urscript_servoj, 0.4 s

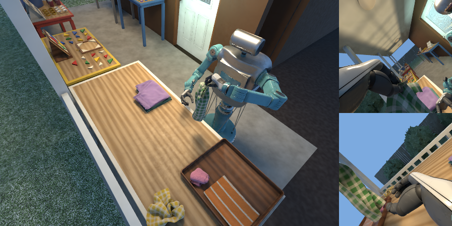R joints 14 22 -21 114 52 -22 63, 515 -57 979, 24 97 0, 97 -24 0, 26, tips 16 27 124, 21 68 125, 4 68 125. L joints -61 144 92 66 165 -65 -62, 542 75 1278, 0 -64 -77, 0 77 -64, 0, tips 16 -37 125, 22 -48 125, 5 -46 125. Torso joints 278. Base. Camera 1247 549 1970, -42 -48 -77, -78 62 4
servoj([0.2380, 0.3826, -0.3680, 1.9948, 0.9155, -0.3829, 1.0958]) # right
rq_move(185) # right
set_thumb([0.016, 0.027, 0.124]) # right
set_index([0.021, 0.068, 0.125]) # right
set_middle([0.004, 0.068, 0.125]) # right
servoj([-1.0729, 2.5131, 1.6026, 1.1516, 2.8800, -1.1423, -1.0831]) # left
rq_move(255) # left
set_thumb([0.016, -0.037, 0.125]) # left
set_index([0.022, -0.048, 0.125]) # left
set_middle([0.005, -0.046, 0.125]) # left
set_torso([0.278])
set_base([0.000, 0.000, 0.0000])

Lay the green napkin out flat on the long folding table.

servoj([0.3364, 0.3174, -0.3955, 2.0099, 0.8854, -0.5101, 1.1428]) # right
rq_move(189) # right
set_thumb([0.015, 0.026, 0.124]) # right
set_index([0.021, 0.068, 0.126]) # right
set_middle([0.004, 0.067, 0.126]) # right
set_thumb([0.016, -0.054, 0.120]) # left
set_index([0.020, -0.040, 0.121]) # left
set_middle([0.005, -0.043, 0.123]) # left
set_base([0.000, 0.000, -0.0002])
